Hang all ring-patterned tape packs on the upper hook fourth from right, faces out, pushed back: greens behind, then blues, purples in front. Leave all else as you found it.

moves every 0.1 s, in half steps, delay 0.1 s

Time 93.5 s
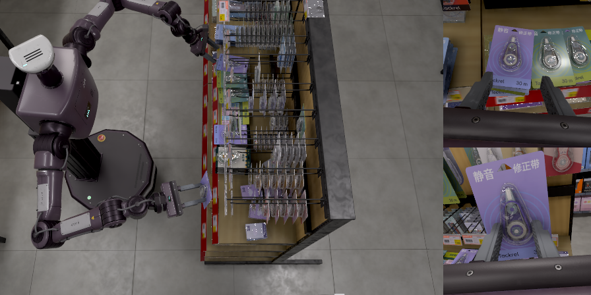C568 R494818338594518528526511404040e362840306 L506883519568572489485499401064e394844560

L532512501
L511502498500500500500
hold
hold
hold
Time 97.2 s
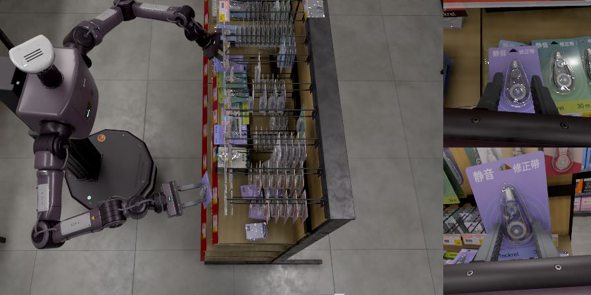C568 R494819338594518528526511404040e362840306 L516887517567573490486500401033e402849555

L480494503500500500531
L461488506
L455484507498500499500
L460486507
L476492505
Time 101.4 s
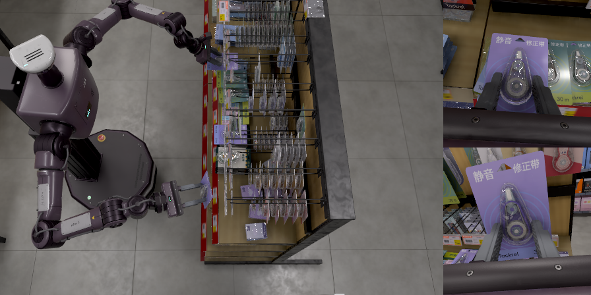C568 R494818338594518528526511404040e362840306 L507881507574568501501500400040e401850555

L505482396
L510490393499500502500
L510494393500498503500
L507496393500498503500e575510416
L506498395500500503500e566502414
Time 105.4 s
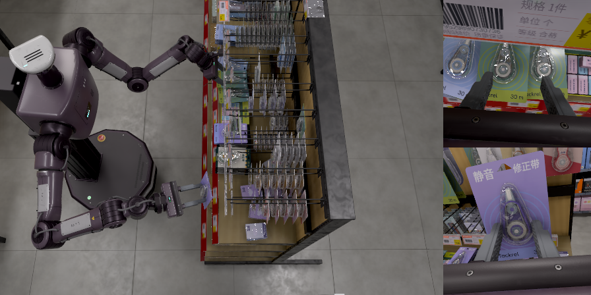C568 R494819338594518528526511404040e362840306 L512886494555583500501499400064e415884487

L498500519
hold
hold
hold
hold
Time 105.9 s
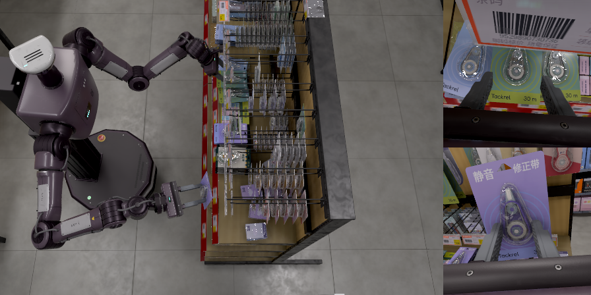C568 R494819338594518528526511404040e362840306 L513886496555583500501500400064e415884487

hold
L498500503
hold
L498498503
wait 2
L509516502
L520532503
L522538504
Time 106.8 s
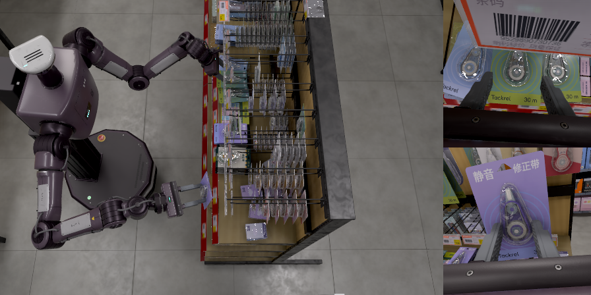C568 R494819338594518528526511404040e362840306 L515890496555584501501500400064e414885493

L519532504
L516524502
L512516501
L503508502
L499502502
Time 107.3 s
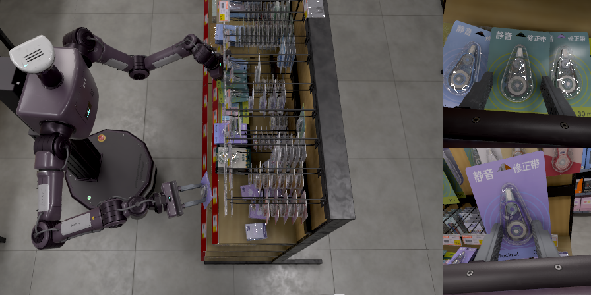C568 R494819338594518528526511404040e362840306 L519897497555584501501500400064e414885502

hold
L498498503500500500469
hold
hold
hold
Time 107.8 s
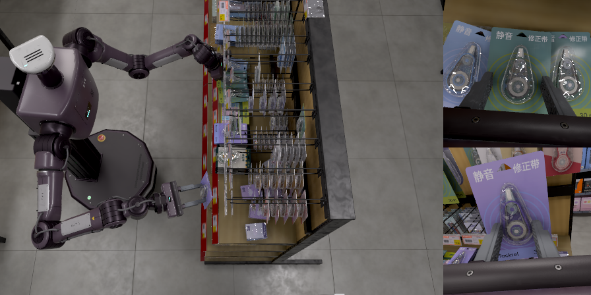C568 R494819338594518528526511404040e362840306 L519897497555584501501500400062e414885502

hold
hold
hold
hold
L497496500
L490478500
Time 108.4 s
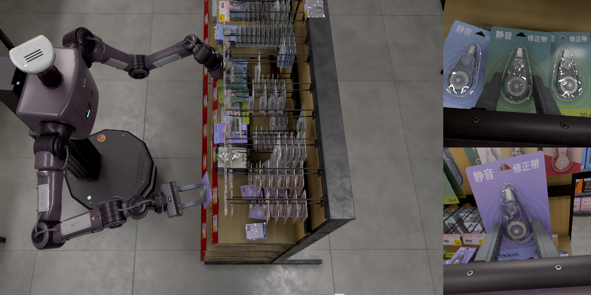C568 R494819338594518528526511404040e362840306 L519897497555584501501500400040e414885502

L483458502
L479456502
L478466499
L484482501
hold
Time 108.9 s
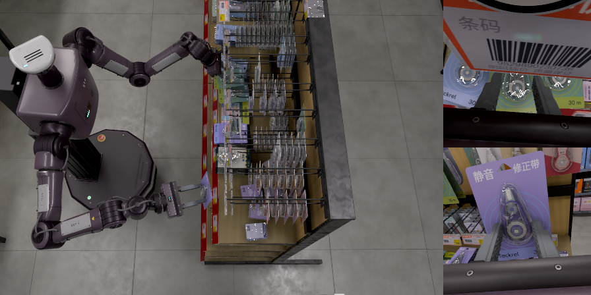C568 R494819338594518528526511404040e362840306 L515888496555584501501500400041e415884491

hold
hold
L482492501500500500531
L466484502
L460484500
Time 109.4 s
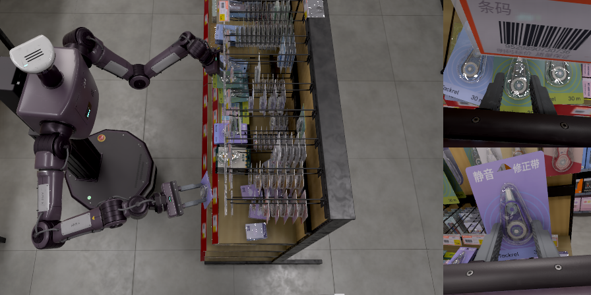C568 R494819338594518528526511404040e362840306 L512886497555584501501500400036e414885486

L463488503
L478494503
hold
L498500503
hold
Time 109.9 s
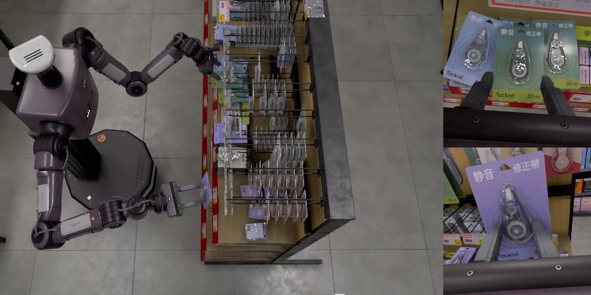C568 R494819338594518528526511404040e362840306 L507885497555584501501500400064e413885480

L496498502498500499500
hold
hold
L513518500
L527538497
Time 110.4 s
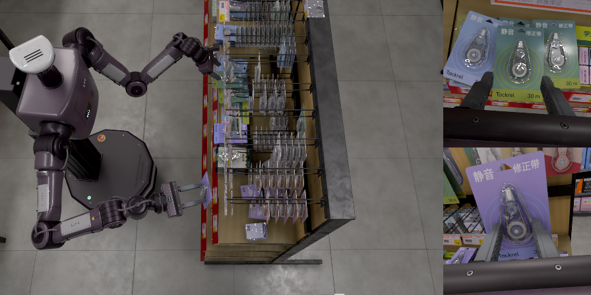C568 R494819338594518528526511404040e362840306 L509888496555583500501499400064e412886483

L528544499
L524538501
L519530502
L512522501
L504512501500500500500
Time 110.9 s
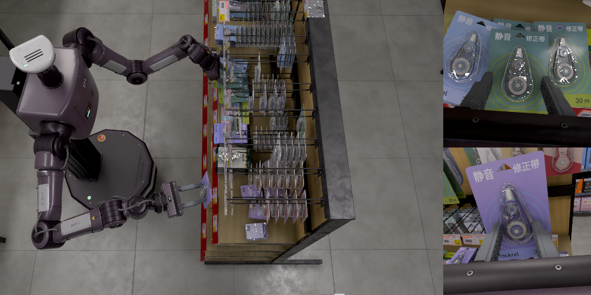C568 R494819338594518528526511404040e362840306 L515897496555584500502500400064e411887498

hold
hold
L498498503500502500469
hold
hold
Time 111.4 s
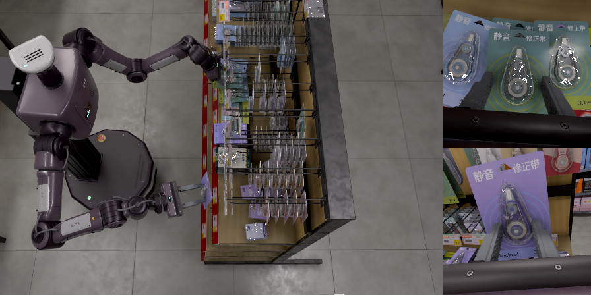C568 R494819338594518528526511404040e362840306 L515897496555584500501500400064e411887499

hold
hold
hold
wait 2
L496494502
L489476502
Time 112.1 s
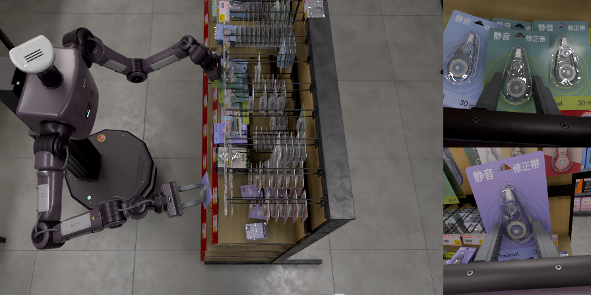C568 R494819338594518528526511404040e362840306 L515897496555584500501500400040e411887498

L483458502
L477456501
L477464501
L484480501
hold
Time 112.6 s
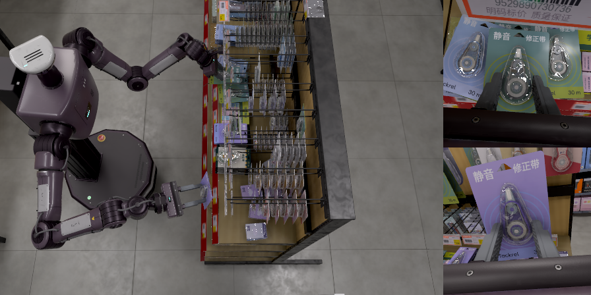C568 R494819338594518528526511404040e362840306 L510888496555584500501500400040e413886486

L498498503
hold
hold
Le490508513
Le482514517
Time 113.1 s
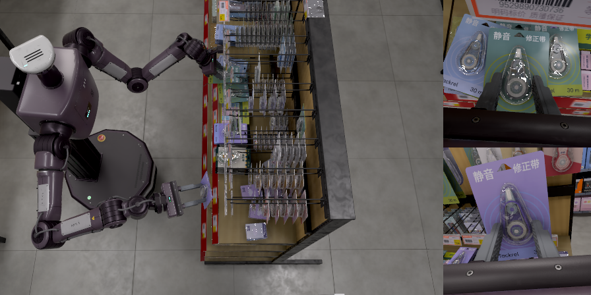C568 R494819338594518528526511404040e362840306 L510888496555584500501500400040e412886486

L498498503e482516517
Le484514515
hold
Le486510515
hold
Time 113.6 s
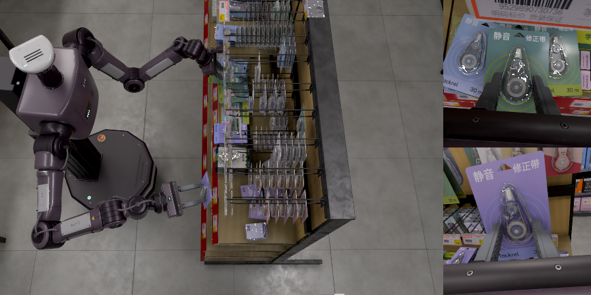C568 R494819338594518528526511404040e362840306 L510887496554584500501500400040e408890488

Le488510516
hold
Le492506514
hold
Le498502513
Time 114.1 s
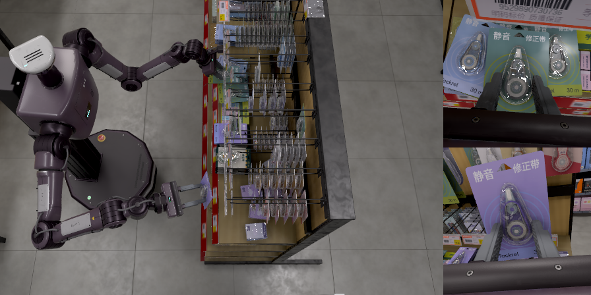C568 R494819338594518528526511404040e362840306 L510887496555584500501500400040e405892491

hold
Le502498514
L488496496500500497500
L460488483499506492500
L434478468500512487500
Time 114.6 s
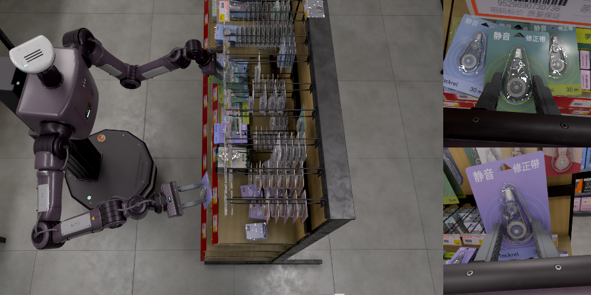C568 R494819338594518528526511404040e362840306 L508887495556583500500500400040e401894493

L418470456498516483500
L419462448497518480500
L432452437495518479500
L452442427495520476500
L475432419493520475500
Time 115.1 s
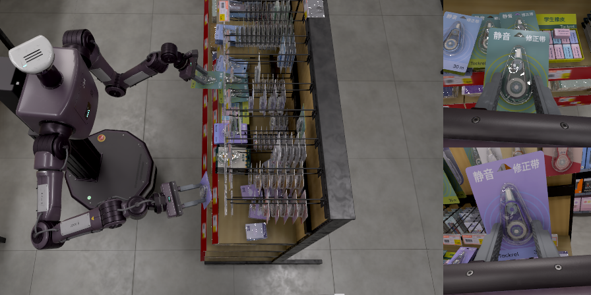C568 R494819338594518528526511404040e362840306 L489876480569571488484499401040e384900484

L490426416492518474500
L499424414490516473500e509494477
L502422414491516471500e517494490
L502422417493512472500e527494510
L503422415493508472500
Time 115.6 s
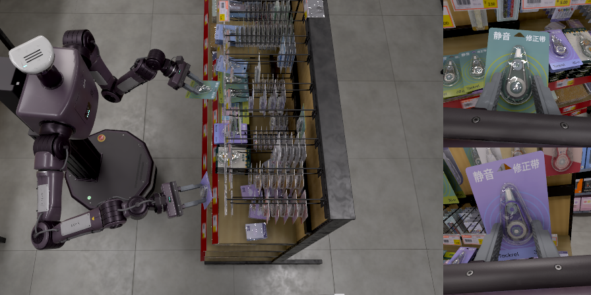C568 R494819338594518528526511404040e362840306 L487854454583548471467499406040e388898481

L504426414493504470500
L506430415493500470500
L506438422494496471500
L508444429495494474500
L510452440495492476500e615382560
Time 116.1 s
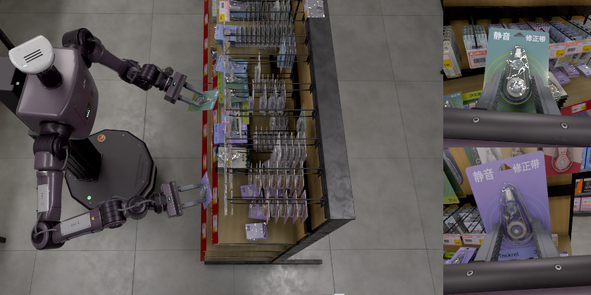C568 R494819338594518528526511404040e362840306 L489837433592525470468502405040e415882509

L508458446495490479500
L507460450495490479500
L509460454495488479500
L510460450495488479500
L511458448495486479500
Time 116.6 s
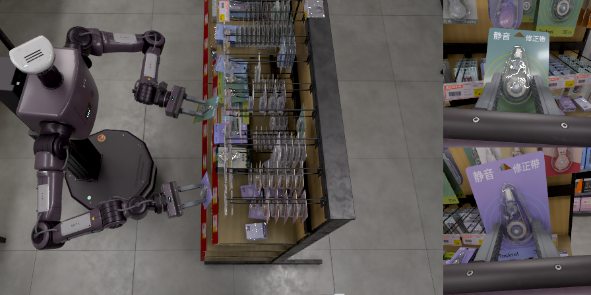C568 R494819338594518528526511404040e362840306 L493826418598504479479503402040e438842508

L511454438495484476500
L512444430494482471500e506372388
L518434432495484474500e496426405
L526428442496490482500
L529440461497496490500
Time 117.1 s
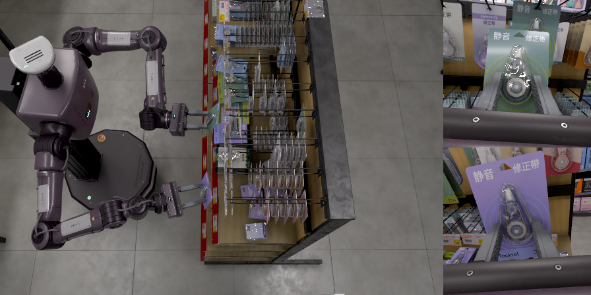C568 R494819338594518528526511404040e362840306 L498811399598480494494501400040e440816483

L527454480500498497500
L516472492
L504490498
hold
hold
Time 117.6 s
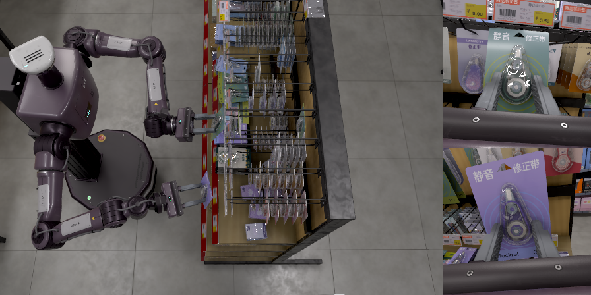C568 R494818338594518528526511404040e362840306 L503802394597477496496501400040e440821479

L500490503
L502482501
L502480501
L503482500
L504492501
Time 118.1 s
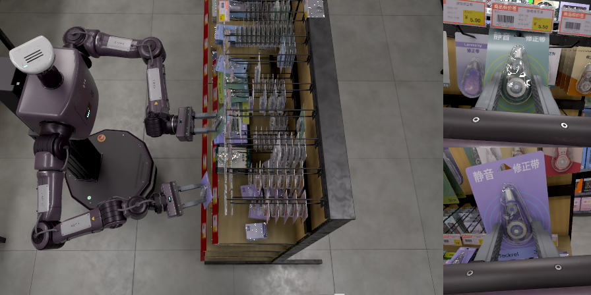C568 R494819338594518528526511404040e362840306 L504799394597477496496501400040e440822479

L506500502
L509504504
L511504506
L514504505
L512504504
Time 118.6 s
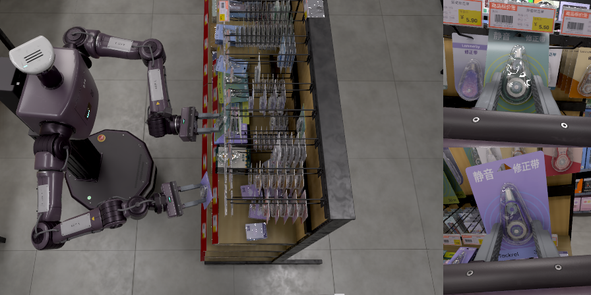C568 R494819338594518528526511404040e362840306 L508800394597477496496501400040e440825479

L505504504
hold
hold
hold
hold
hold
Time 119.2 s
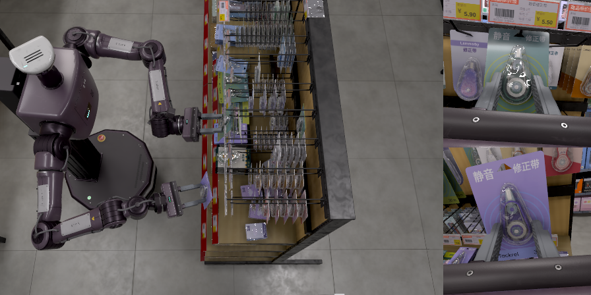C568 R494819338594518528526511404040e362840306 L509801394597477496496501400040e440825479

L498496503
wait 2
L495498504
hold
L498498503500500497500
L504500505499500494500
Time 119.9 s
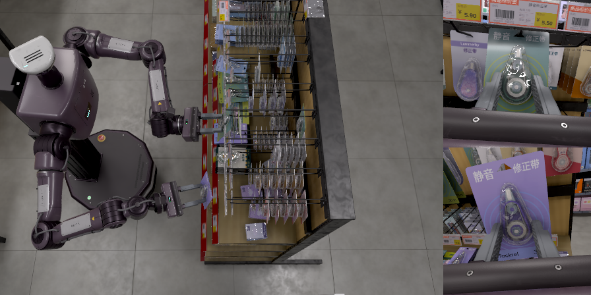C568 R494819338594518528526511404040e362840306 L509801394597477496496501400040e440825479

L508502506500498490500
L511504506500498487500
L509504504500498487500
L509502504498498489500
L511502506498496489500
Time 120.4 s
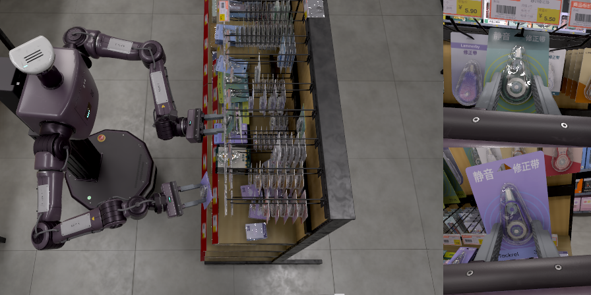C568 R494819338594518528526511404040e362840306 L512802394594467497497501400040e440824477

L515502506500496490500
L518500506500496490500
L518500506498496489500
L515498506498496489524
L508498506
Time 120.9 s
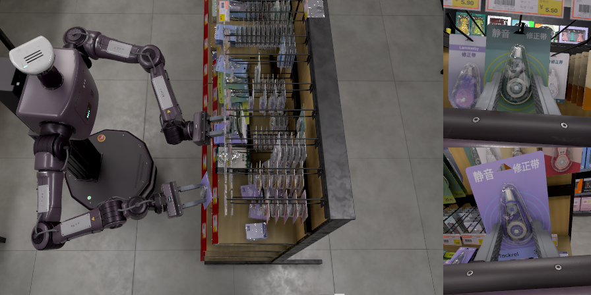C568 R494819338594518528526511404040e362840306 L517803394590457500500502400040e439826472

L501498506498500499500
hold
hold
hold
hold
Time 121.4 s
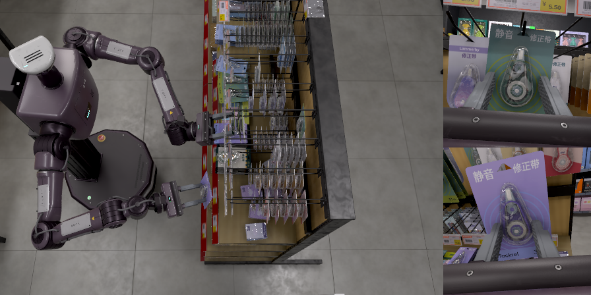C568 R494819338594518528526511404040e362840306 L518803394590456500501501400064e439826472

L496498502
L492500504
L469510505e498490499
L445524507e498482496
L436538520501504508500e502472517
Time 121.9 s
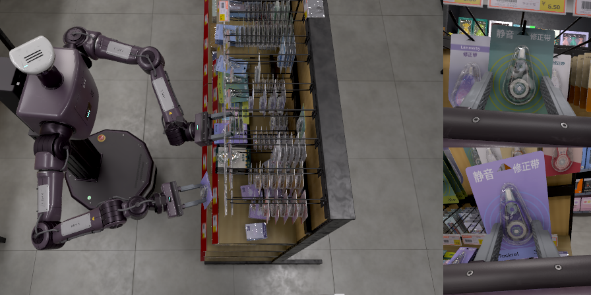C568 R494819338594518528526511404040e362840306 L514805394590456500500501400064e439823472

L439548535503508520500e505460544
Re506506502 L459548552503510527500e512474574
L476546559505512531500
L482546561505512534500
L480548560505514534500
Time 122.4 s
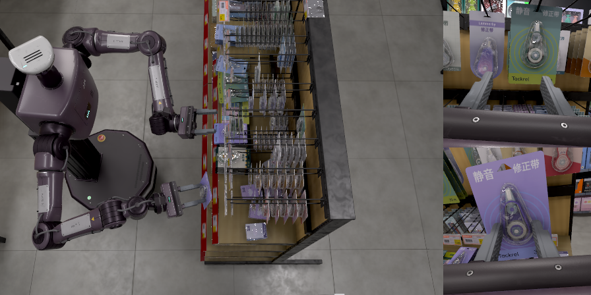C568 R494819338594518528526511404040e363841307 L503818406597477490491504401064e441822494

L479546559505514531500
L477544561505514531500
L480542557505512531500
L484542558504510528500
L486544559504508528500
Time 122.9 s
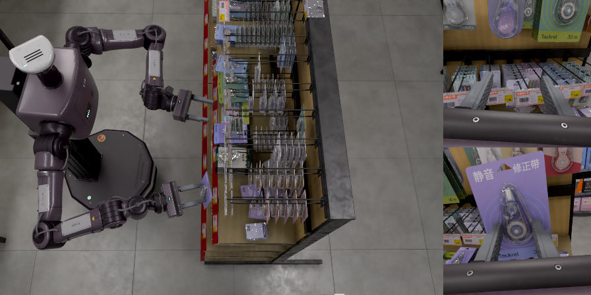C568 R494818338594518528526511404040e363841307 L498831421597508477477504403064e430859516

L488548563503506530500
L490554570503502532500
L497562578504498535500
L504566582502496534500
L506572582502492534500
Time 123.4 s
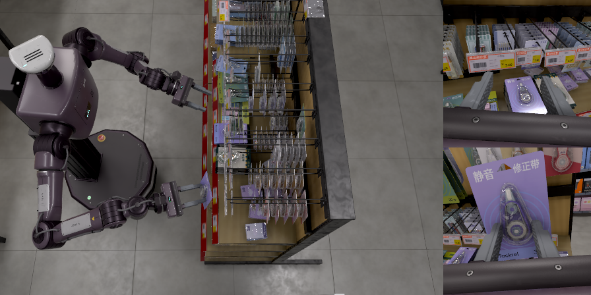C568 R494819338594518528526511404040e363841307 L496848442588541475473499404064e404892499

L509572579504488535500
L510568577503484532500
L510568577505480531500
L511570576506480529500
L514568572504480528500
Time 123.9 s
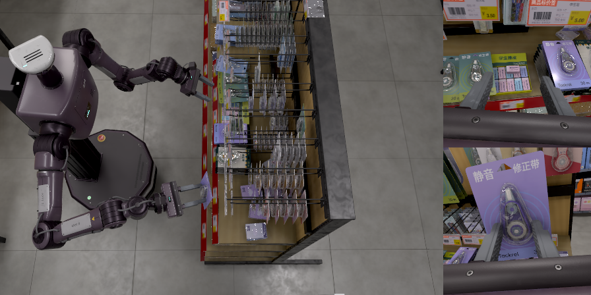C568 R494819338594518528526511404040e363841307 L499866461576564488487497401064e399895493

L513568570504480528500
L524566562504482525500
L542564554503484522500
L554552538501490516500
L551534518501496506500
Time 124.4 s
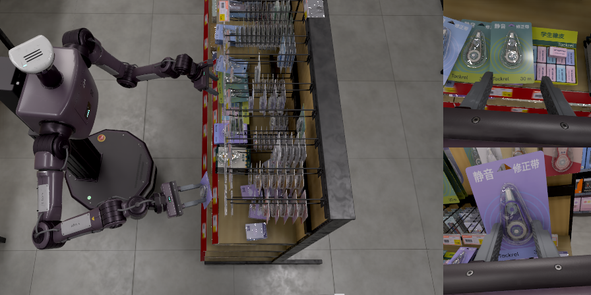C568 R494819338594518528526511404040e363841307 L508885477559581502504499400064e404892495

L534518505
L512504501
L500498500500500500500
hold
L499498502
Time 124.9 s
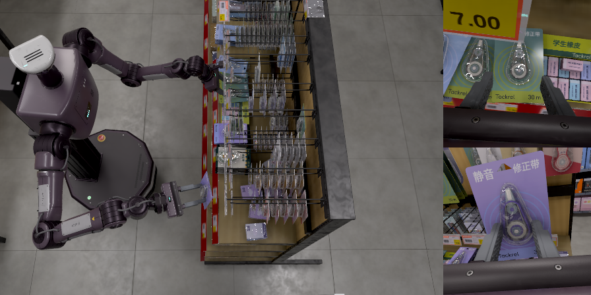C568 R494818338594518528526511404040e363841307 L514888478558582503505500400064e407890495

hold
hold
L499498502
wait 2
L513518500499500502500
L524536498499500504500
L526540499499500504500
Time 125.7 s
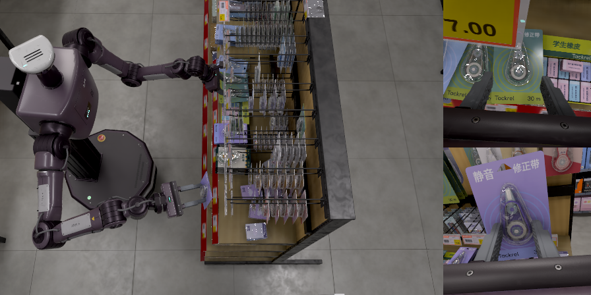C568 R494819338594518528526511404040e363841307 L517892478556583502505500400064e408889494

L523534499500500503500
L516526502
L510518503
L505510504
hold
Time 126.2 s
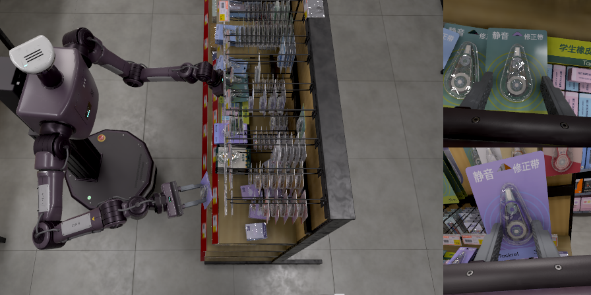C568 R494819338594518528526511404040e363841307 L522899478555583503505500400064e410888494

hold
L496498502500500500469
hold
hold
hold
hold
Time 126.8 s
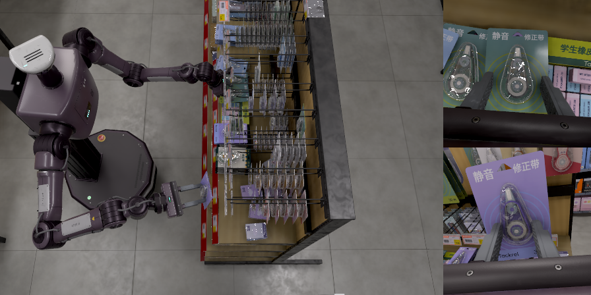C568 R494819338594518528526511404040e363841307 L522899478555583503505500400048e409888494

hold
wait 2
L499496502
L492478501500500500504
L484458498
L478454499
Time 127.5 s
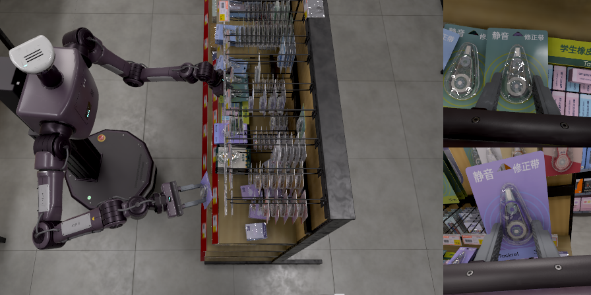C568 R494819338594518528526511404040e363841307 L521896478555583503505500400040e410888494

L478464503
L486480505
hold
L499498502
hold
